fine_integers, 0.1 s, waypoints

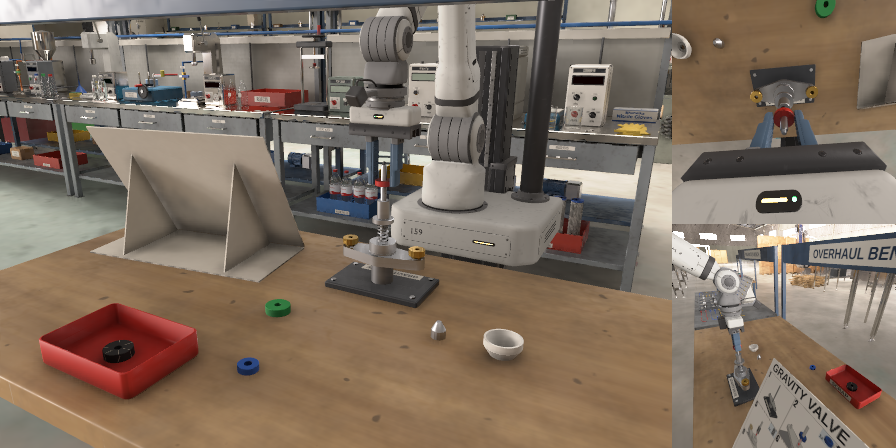R 457 15 202, 0 0 -100, 2 -100 0, 29. Base. Camera 1275 421 420, -81 -50 -31, -52 85 -1
45688,1450,20214,31403,329,-64,2938,0,0,0

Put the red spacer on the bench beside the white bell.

45696,1449,21148,31411,128,89,2735,18,2,-3
